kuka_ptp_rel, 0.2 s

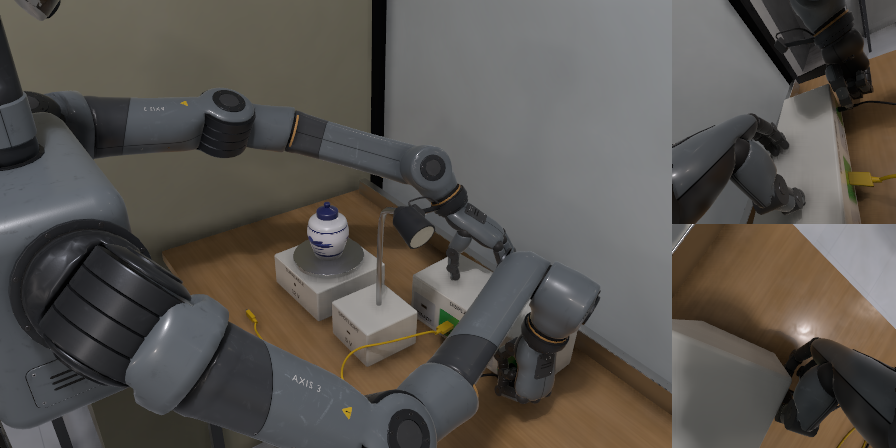R joints 38 31 -25 71 58 -97 121, 623 -208 41, 0 77 -64, -19 -63 -75, 0, tips 16 35 108, 25 55 110, 6 45 63, -14 43 57. L joints 81 20 -96 36 -50 37 141, 704 -62 113, 1 -2 -100, -61 79 -2, 59, tips 18 -8 123, 27 -83 125, 6 -84 125, -16 -84 121. Torso joints 661. Base. Camera 13 -675 766, 46 72 -52, 83 -55 -2

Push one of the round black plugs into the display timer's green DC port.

R: PTP_REL {A1 0.07, A2 -0.03, A3 -0.04, A4 -0.13, A5 0.00, A6 0.03, A7 -0.03}
R: GRIP(0.7)
R: SET_thumb({thumb_x -1.3, thumb_y -7.4, thumb_z 2.2})
R: SET_index({index_x 0.5, index_y 8.7, index_z 4.3})
L: PTP_REL {A1 -0.05, A2 -0.09, A3 0.04, A4 -0.19, A5 0.07, A6 0.07, A7 -0.13}
L: GRIP(55.9)
L: SET_thumb({thumb_x -0.7, thumb_y -1.3, thumb_z -0.1})
